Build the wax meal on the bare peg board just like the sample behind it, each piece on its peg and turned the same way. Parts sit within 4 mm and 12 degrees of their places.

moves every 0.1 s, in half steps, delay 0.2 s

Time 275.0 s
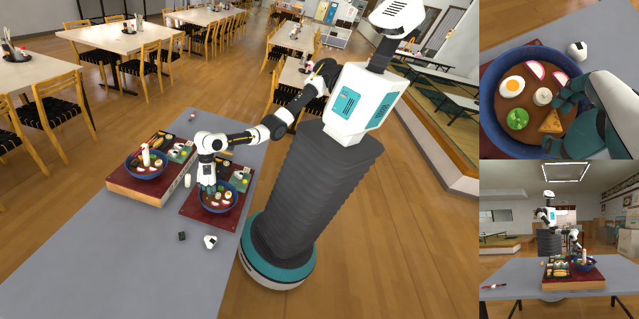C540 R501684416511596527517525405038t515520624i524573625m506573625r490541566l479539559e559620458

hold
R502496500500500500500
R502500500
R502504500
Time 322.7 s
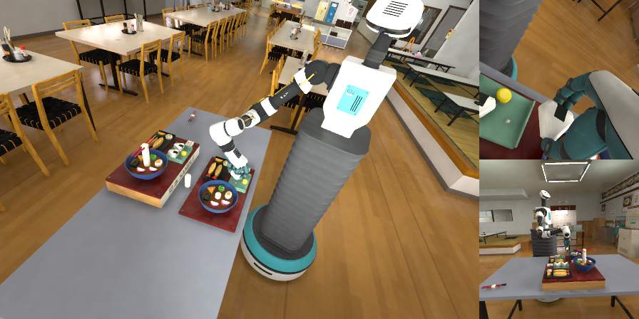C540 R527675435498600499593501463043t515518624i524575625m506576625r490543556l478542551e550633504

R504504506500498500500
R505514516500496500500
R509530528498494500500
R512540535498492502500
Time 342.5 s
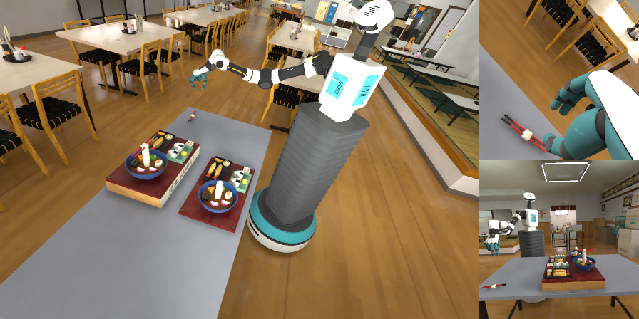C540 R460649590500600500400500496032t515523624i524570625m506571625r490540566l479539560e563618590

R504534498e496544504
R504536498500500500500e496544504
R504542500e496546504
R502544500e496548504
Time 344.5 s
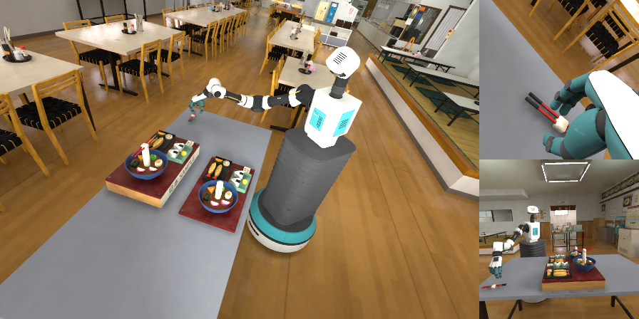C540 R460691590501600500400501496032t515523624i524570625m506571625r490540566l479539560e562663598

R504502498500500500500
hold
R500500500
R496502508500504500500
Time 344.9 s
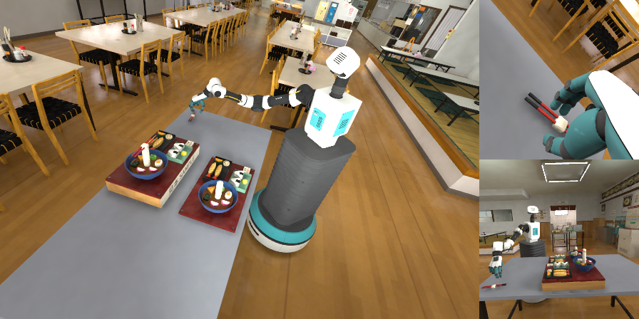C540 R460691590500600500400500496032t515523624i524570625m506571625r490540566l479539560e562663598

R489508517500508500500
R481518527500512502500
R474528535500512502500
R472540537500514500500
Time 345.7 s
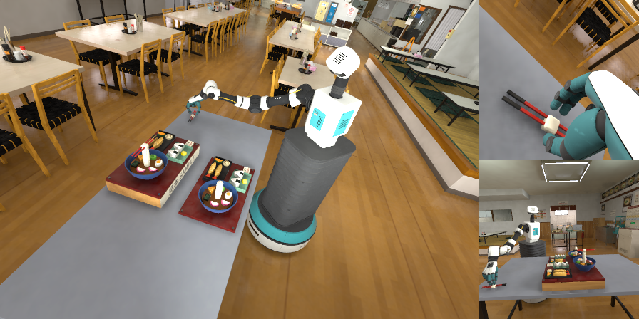C540 R453700599500600499400500508032t515523624i524570625m506571625r490540566l479539560e557661591

R504514500
hold
R504500498
Rm500499500
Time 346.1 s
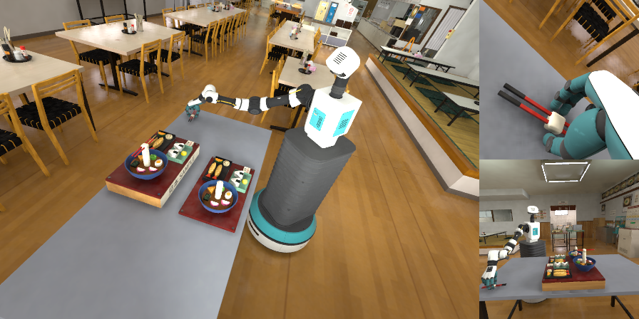C540 R452706600500600500400500509032t515523624i524570625m506571625r490540566l479539560e556662588

Rt500504500i500496500m500495500
hold
Ri500496500m500495500
Rt500504500i499496500m500495500
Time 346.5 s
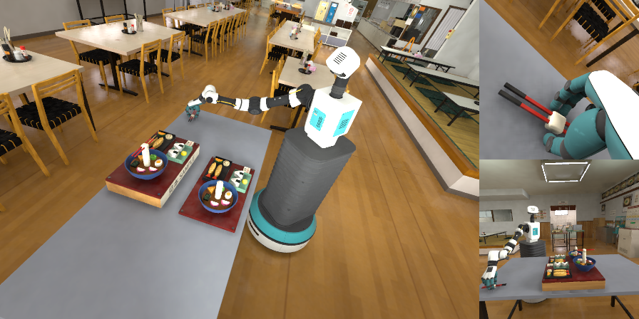C540 R452706600499600500400499509029t515524624i524568625m506568625r490540566l479539560e556662588

Ri500496500m500495500
Rt500504500i500496500m500495500
Rt500499500i500495500m500499500
Rt501505499i499499500m500498499
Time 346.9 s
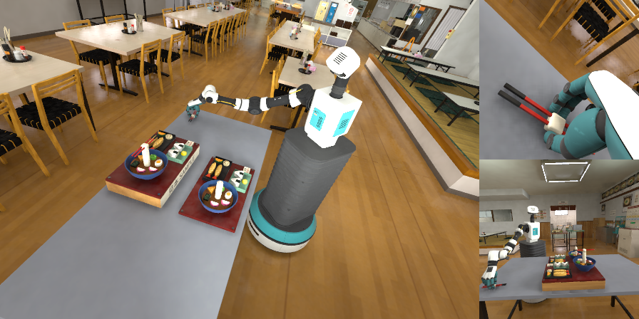C540 R452706600500600500400500509022t515526624i524563625m506563626r490540566l479539560e556662588

R504498500t501512497i499496498m500495497r500500497l500500498
Rt502519495i499494498m499492497
Ri499493498r500500497l501500497
R504498500500500500500m499492497r500500497l501501497
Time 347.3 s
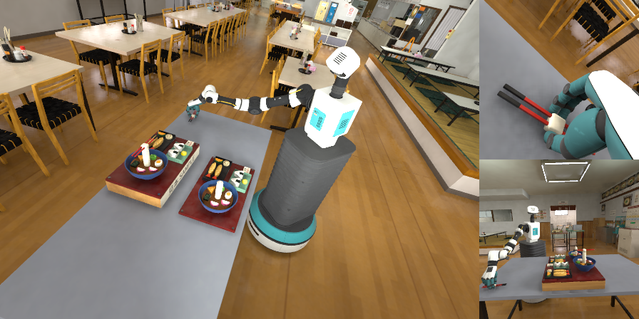C540 R452706600500600500400500509020t515527624i524562625m507562625r490540565l479539559e556662588

Ri499492497r500500497
Rr500500497l500500498
Rr500500497l500500498
R506490500500498500500
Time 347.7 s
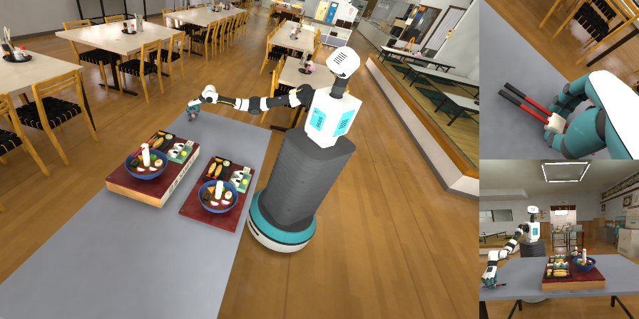C540 R452706600500600500400500509019t515528624i524562625m506562625r490540561l479540555e556662588

R508476498500496500500r500501497l500501498
R518462493500484500500
R535454486500470500500
R553452481500452500500t501517495r499501499l500501498
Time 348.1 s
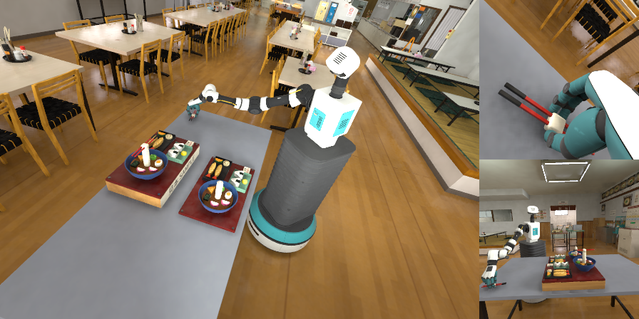C540 R452704600500600500400500507019t515528624i524562625m506562625r490541558l479540553e557662589

R565454475500438500500
R574458470498428500500
R576464466498426500500r500501499
R576468466498426498500
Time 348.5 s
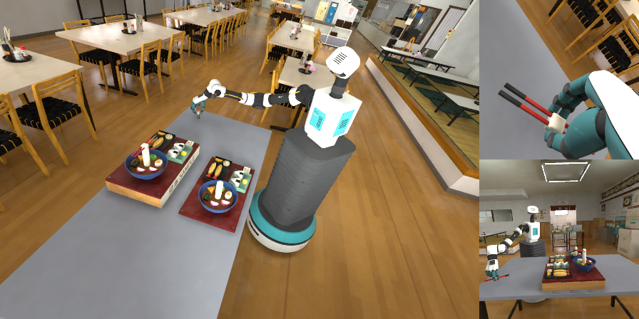C540 R464695595500600501406500467019t515528624i524562625m506562625r490542557l478542551e567658609

R576470466498426498500
R578472466498426498500
R578472468498426500500
R578474468496426500500
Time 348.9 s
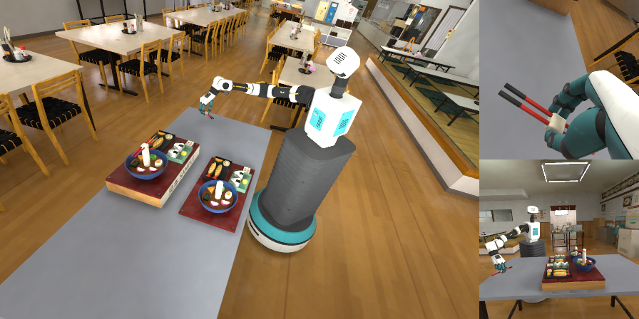C540 R479690588500600501433501426019t515528624i524562625m506562625r490542556l478542551e572643622

R576474468496428498500
R576476468498428498500
R572478470500432498500
R565482473498438500500
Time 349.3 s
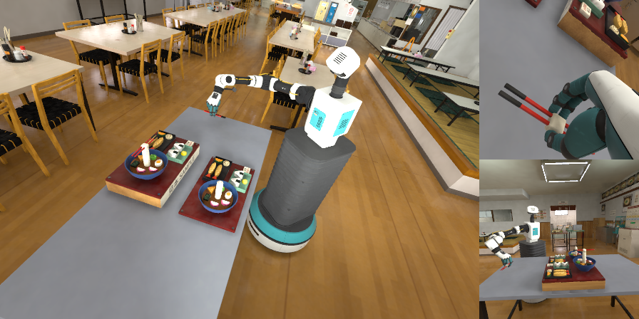C540 R491687583500600500471500404019t515528624i524562625m506562625r490542556l478542551e573634626

R555484477498446500500
R545486482500458498500
R535490486500470498500
R522492491500482500500
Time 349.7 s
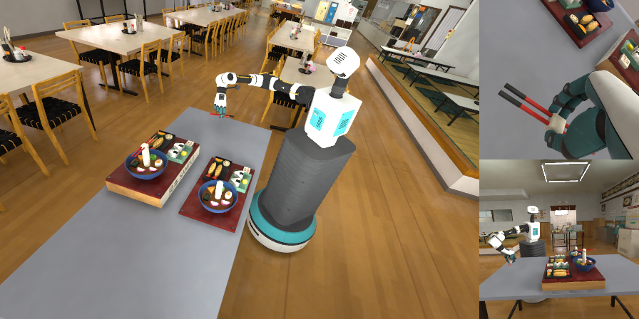C540 R504684577501600500514500401019t515528624i524562625m506562625r490542556l478542551e572634625

R512494497500492500500
hold
R502498500
hold
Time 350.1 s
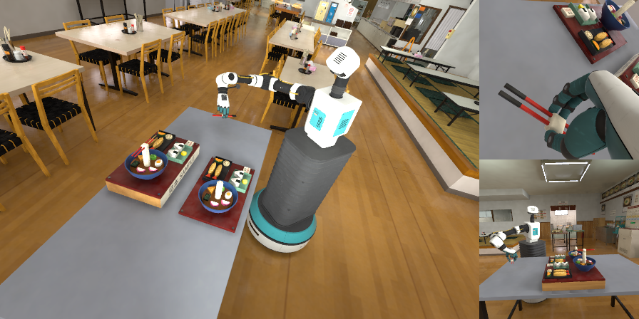C540 R506683576501600500522500403019t515528624i524562625m506562625r490542556l478542551e572634625

hold
R504494500
R504484500e500498498
R504468498e500494496
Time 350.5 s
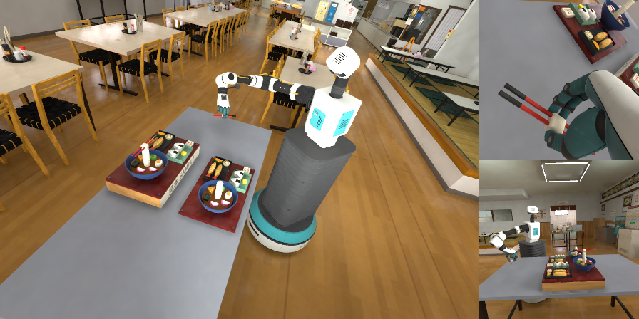C540 R506683576501600500522500403019t515528624i524562625m506562625r490542556l478542551e572635625

R504450498e502486494
R504444500e500482492
R504450500e501484490
R502458498e501488488
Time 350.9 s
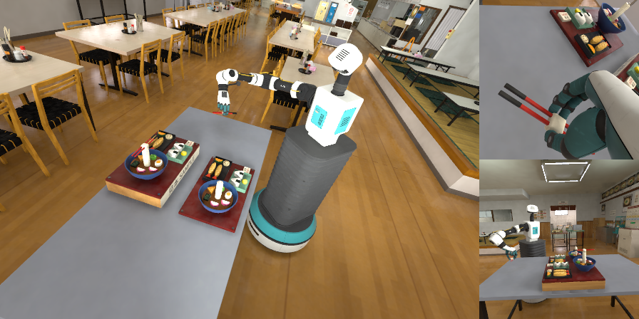C540 R506675576501600500522500403019t515528624i524562625m506562625r490542556l478542551e572631624

R502460498e501486488
R502458498e501480490
R504456500e501478490
R504460500500500500500e501478490
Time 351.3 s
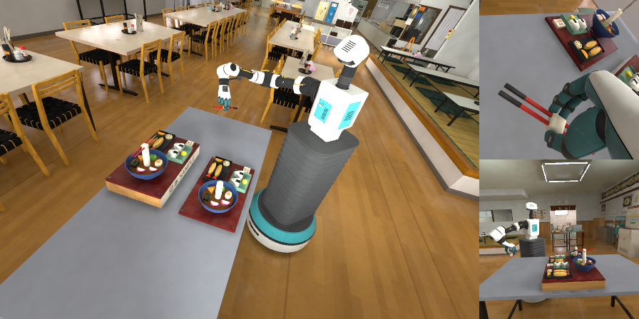C540 R506667576501600500522500402019t515528624i524562625m506562625r490542556l478542551e573628622

R502460498e501478488
R502462498e501478486
R502468498e501478486
hold
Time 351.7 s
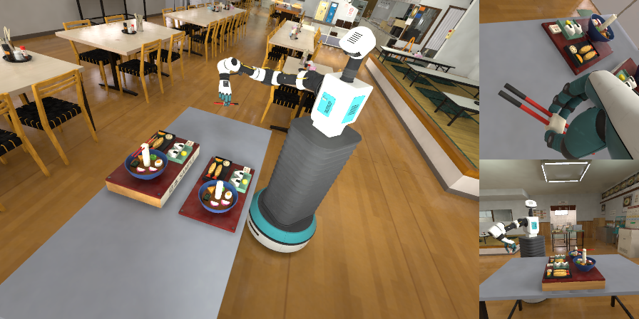C540 R506659576501600500522499403019t515528624i524562625m506562625r490542556l478542551e573623620

hold
hold
hold
hold
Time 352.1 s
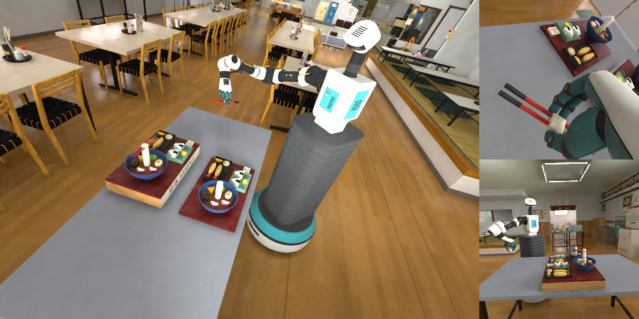C540 R506658576501600500522500402019t515528624i524562625m506562625r490542556l478542551e573621619

hold
B501501503
B506504514
B512509531
B518514547
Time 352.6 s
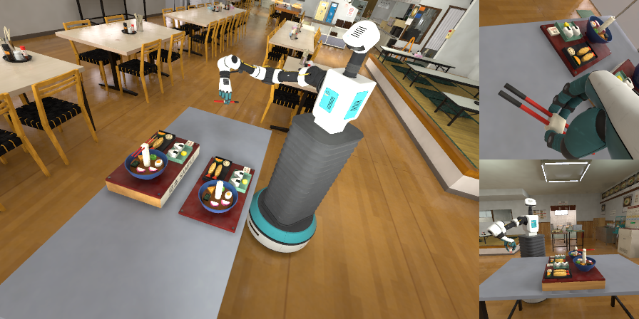C540 R506658576501600500523500403019t515528624i524562625m506562625r490542556l478542551e573621619

B523518560
B527520568
B528521571
B526521569
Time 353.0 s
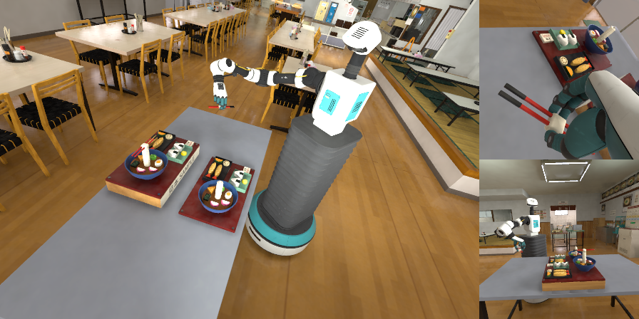C540 R497658544501600500536499407019t515528624i524562625m506562625r490542556l478542551e553621593

R504496504500500500500 B524519563
B519515551
B513510535
B507505518
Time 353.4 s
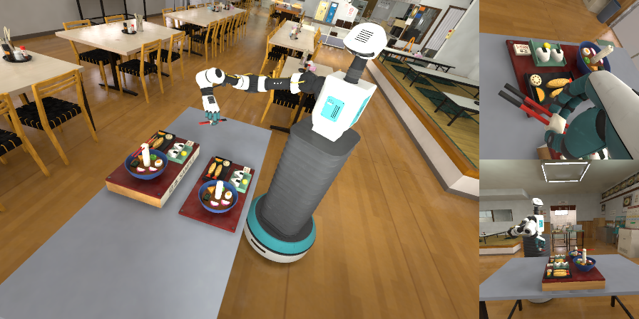C540 R491658502501600500553500415019t515528624i524562625m506562625r490542556l478542551e539621563

B505502511
B509501519
B516503536
B524506552
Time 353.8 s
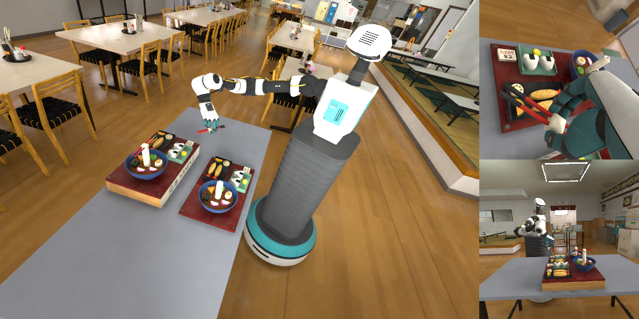C540 R491658491501600500558500418019t515528624i524562625m506562625r490542556l478542551e536620556

B530508564
B533509571
B532509571
B531509569
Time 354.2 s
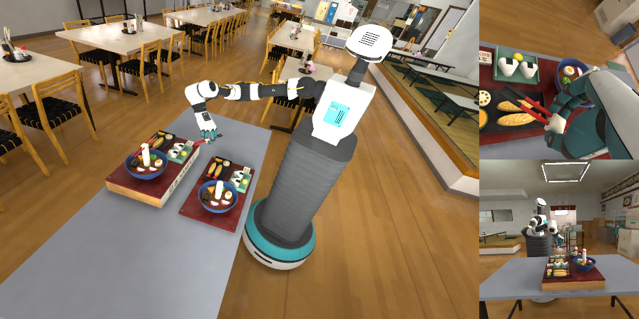C540 R490658456501600500570499429019t515528624i524562625m506562625r490542556l478542551e523622522

B527508561
B522506549
B515503533
B507501515
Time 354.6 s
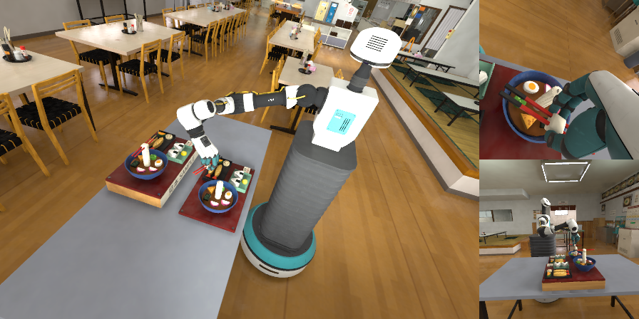C540 R497658415501600501582500443019t515528624i524562625m506562625r490542556l478542551e517621490

hold
hold
hold
hold
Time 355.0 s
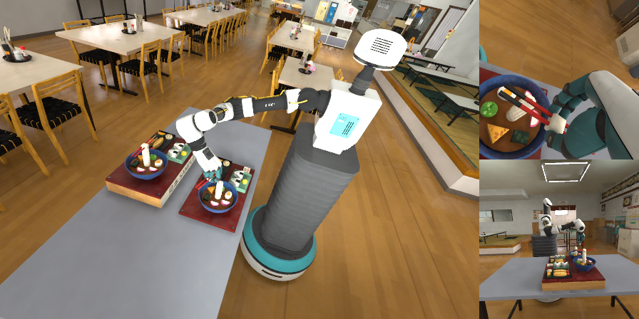C540 R499658407501600501584500446019t515528624i524562625m506562625r490542556l478542551e516620485

hold
hold
hold
hold
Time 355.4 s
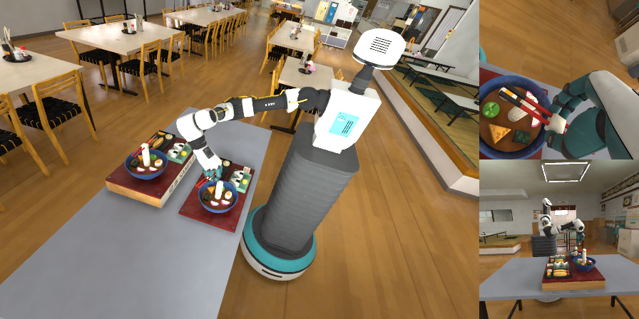C540 R499658407501600501584500446019t515528624i524562625m506562625r490542556l478542551e516621485

R508494504500496500500
R514492505500492500500
R520488507500486502500
R526486509500480502500
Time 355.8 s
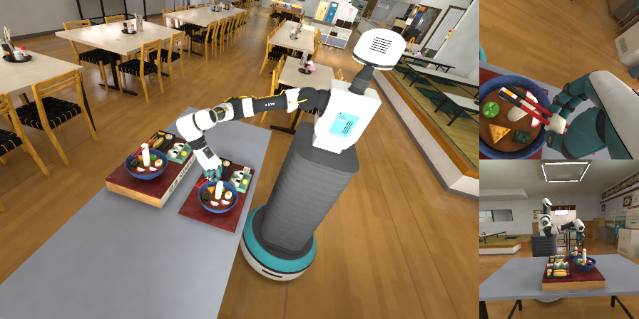C540 R500658408501600501585500447019t515528624i524562625m506562625r490542556l478542551e516621485

R533486512500474502500
R537488514500472502500
R537494514500472502500
R531502512498474500500
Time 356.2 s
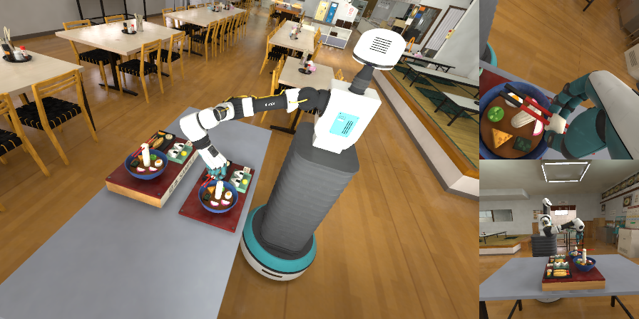C540 R505656409499600500592501461019t515528624i524562625m506562625r490542556l478542551e516621485

R524516507500482500500
R516528505500490500500
R508526502500496500500
R504516502
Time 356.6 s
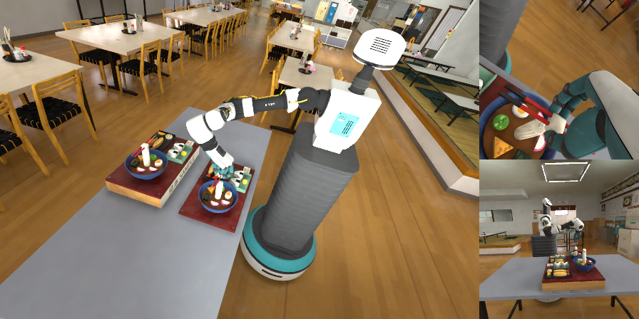C540 R510658411499600500597501475019t515528624i524562625m506562625r490542556l478542551e517623485

R502506500
hold
hold
hold
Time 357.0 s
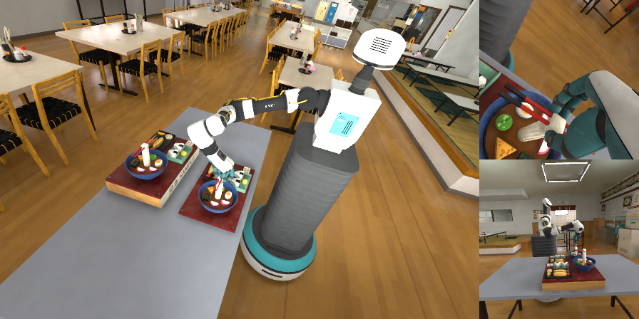C540 R511661411499600500597501476019t515528624i524562625m506562625r490542556l478542551e518624485

R502498502500500502500
R504504500
R504508500500500504500
R504510500
R502508502
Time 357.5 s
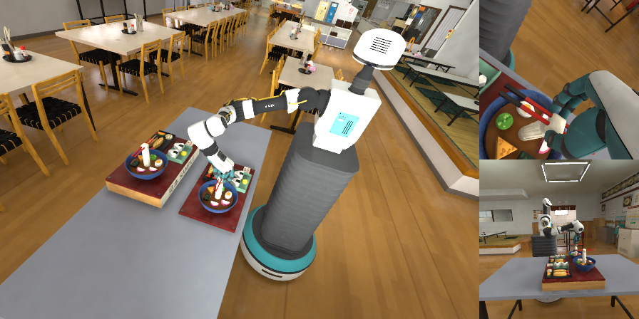C540 R511663411498600500597502476019t515528624i524562625m506562625r490542556l478542551e518625485

R502508500
R502508500
R502508500
R502506500
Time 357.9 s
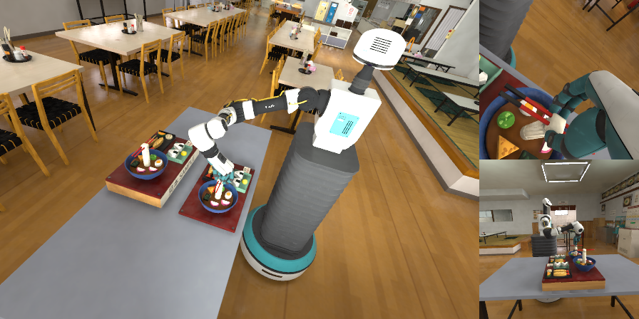C540 R511665411497600500597503476019t515528624i524562625m506562625r490542556l478542551e518626486

hold
hold
R502496502t501516496i498493498m500493497r500501500
R502494500t500507498i499497499m500497499
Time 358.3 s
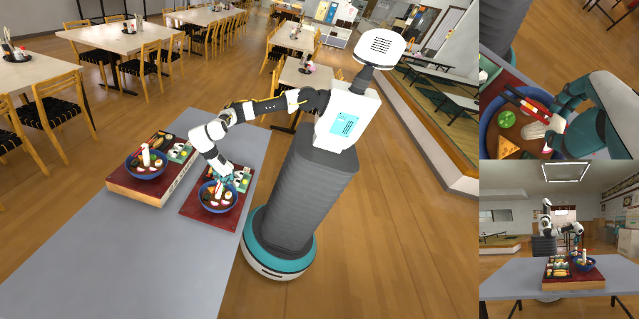C540 R511666411497600500597503476019t515528624i524562625m506562625r490542556l478542551e519627485

R502490500t500499500i500501500m500501500r500499500
R504484500t500497500i501503500m500503500r500499500
R504470500t500496500i501504500m500504500
R504462500
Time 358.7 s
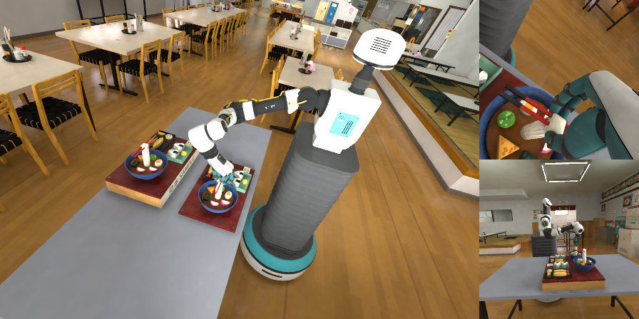C540 R511665411497600500597503476021t514526624i524563625m506563625r490542556l478542551e519626485

R504470502t500499500m500504500r500500502l500499501
R504486502t500501500i500502500r500500504l500499503
Ri499502500r500499503l501498504
Rm500501500r500499506l501499505
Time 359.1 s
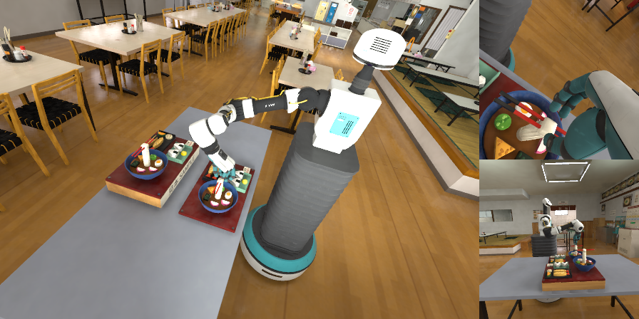C540 R511660411497600500597503476028t514524624i524567625m506568625r490542558l478541552e517623486

Rl500499503
R504488500r500499505l500500502
R504476502l500500502
R510456505t500488500i500513500m500513500r500500502
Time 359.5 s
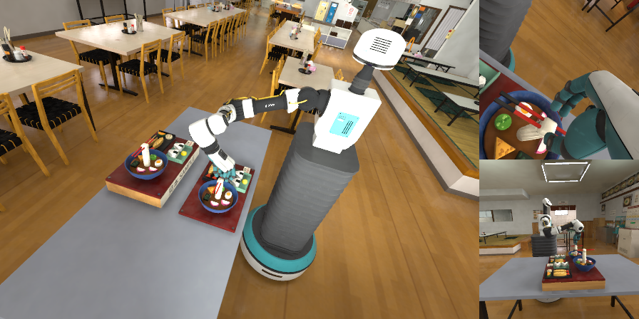C540 R511660411497600500597503476029t515525624i524568625m506569625r490541564l478539556e517623486

R520438509t500485500i500516500m500516500
R529430514l500500502
R537430518i500506500
R537442518
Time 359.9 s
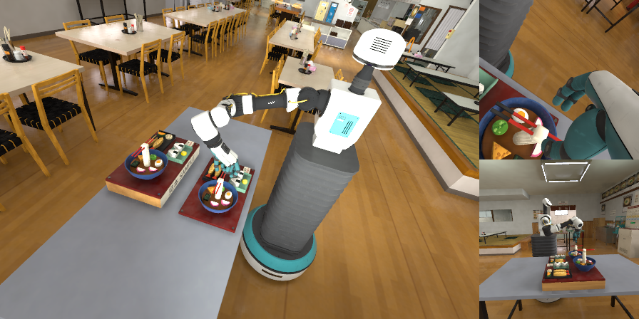C540 R513651412497600500597503476052t514514624i524581625m506581625r490540566l478539558e515618487

R531454514
R522470509l501500500
hold
hold
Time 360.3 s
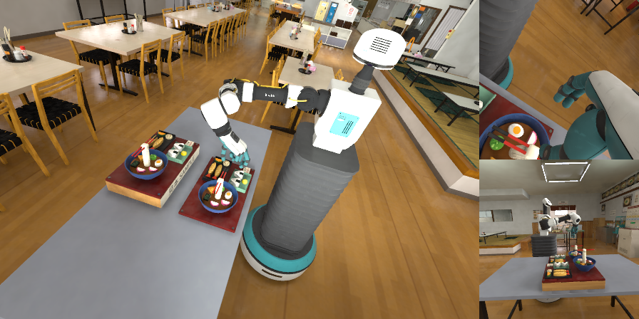C540 R520640416496600500597503476060t514510624i524584625m506585625r490541566l478539560e513600495

hold
hold
hold
hold
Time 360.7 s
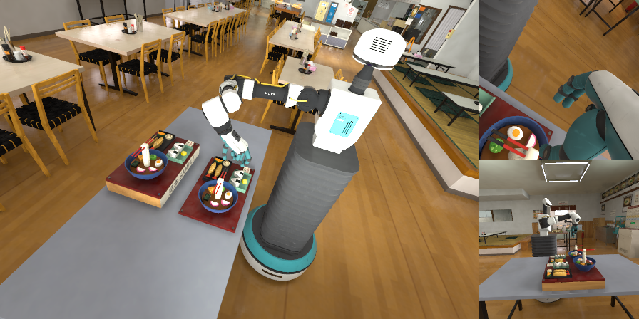C540 R520640416497600500597503476060t514509624i524584625m506585625r490541566l479539559e512599495

hold
hold
hold
hold
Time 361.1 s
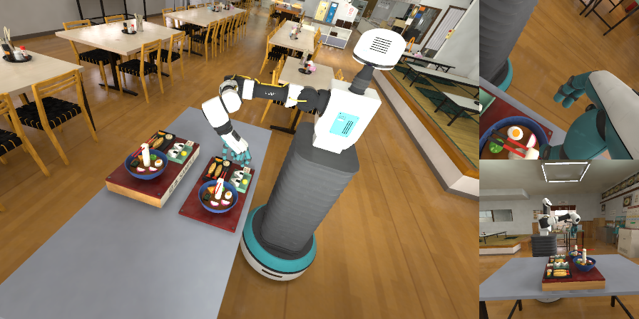C540 R520640416497600500597503476060t514509624i524584625m506585625r490541566l479539559e512599495

hold
hold
hold
hold
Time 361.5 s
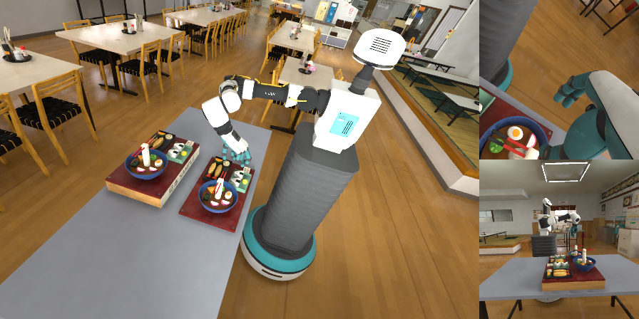C540 R520640416497600500597503476060t514509624i524584625m506585625r490541566l479539559e512599495

done
